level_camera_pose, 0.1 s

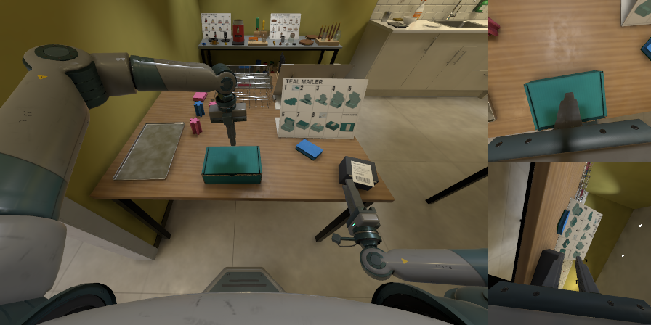R 397 535 330, 12 2 99, -18 -98 4, 30. L -47 474 508, 7 100 1, 100 -7 0, 0. Base. Head 0 50. Camera 1402, 0 77 64, 100 0 0
R599634333512502599482402504030 L488619377507600501600493500000 B500500500 E500500

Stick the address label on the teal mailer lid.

R607634325524500597493400502030
